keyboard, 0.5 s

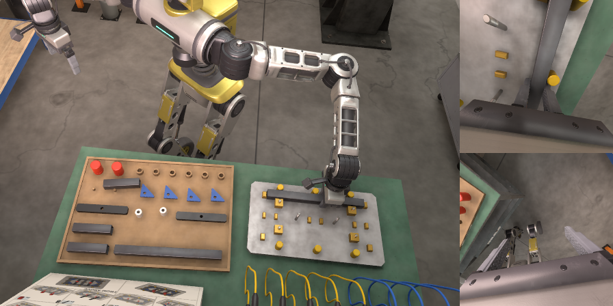R -461 806 803, 0 100 0, -75 0 66, 110. L 345 998 445, 0 100 0, 9 0 100, 25. Base. Camera 1032, 5 85 52, 100 -6 0

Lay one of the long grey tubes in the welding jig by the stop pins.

L> a1 f1 s1 z15
